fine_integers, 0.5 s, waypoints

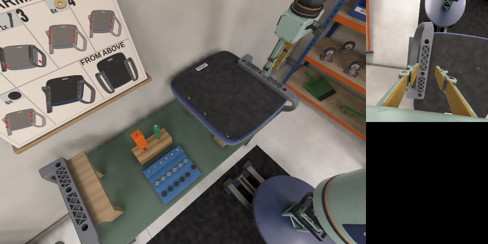R -141 -626 299, 0 -1 -100, 100 -1 0, 58. Base. Camera 544 -409 841, -31 -39 -87, -78 63 -1
-14058,-62588,29851,22249,22056,-85,5845,0,0,0

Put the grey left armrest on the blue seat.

6353,-64103,30549,22279,22104,28,5845,-2,-16,0
